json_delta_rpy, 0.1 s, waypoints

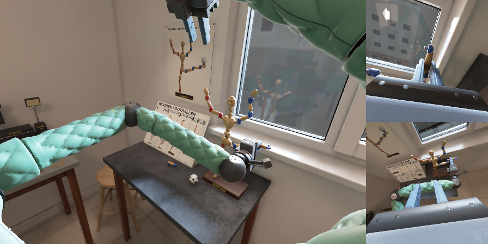R 625 -74 647, 61 19 -77, 12 -98 -15, 32. L 891 -190 261, 100 2 2, 2 -5 -100, 15. Camera 216 -413 630, 66 64 -39, 70 -72 2

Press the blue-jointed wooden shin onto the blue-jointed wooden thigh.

{"right": {"position": {"x": -0.4, "y": -0.6, "z": 0.3}, "rotation": {"roll": -0.4, "pitch": -0.4, "yaw": 0.0}}, "left": {"position": {"x": 1.3, "y": 0.9, "z": 3.8}, "rotation": {"roll": -0.2, "pitch": 0.7, "yaw": -0.3}, "grip": 0.00}}
